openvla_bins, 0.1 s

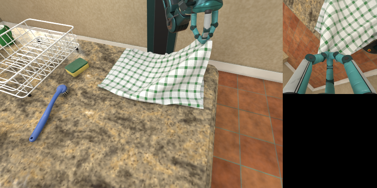R 226 -202 544, 13 83 54, 15 -55 82, 0, tips 0 -8 152, 2 1 150, -9 5 151. Camera 498, -4 -61 -79

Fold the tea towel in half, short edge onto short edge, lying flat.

128 128 128 128 128 128 61 128 128 128 128 128 128 128 128 128
